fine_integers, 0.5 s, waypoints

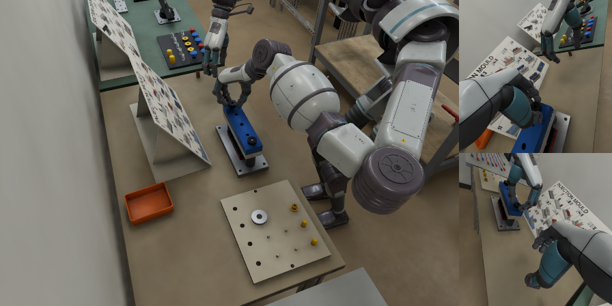R 611 -122 141, 1 0 -100, 58 81 1, 67, tips 21 14 153, 33 102 155, 9 102 154. L 592 100 147, 3 0 -100, -84 54 -3, 22, tips 21 -36 153, 34 -78 154, 9 -80 154. Base. Camera 755 941 885, -12 -64 -76, -98 18 0
61063,-12241,14065,9531,29838,67,6730,2118,1409,15313,3348,10153,15487,879,10206,15421,59224,9960,14730,-14849,27352,-204,2249,2142,-3612,15312,3397,-7836,15417,902,-7966,15420,0,0,0

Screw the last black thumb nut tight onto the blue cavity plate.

61179,-12276,14013,9533,29840,67,6742,2131,1372,15323,3328,10099,15486,885,10225,15424,61773,10009,15230,-14767,27515,-258,2878,2022,-3341,15232,3392,-8151,15415,910,-8388,15419,8,-15,1
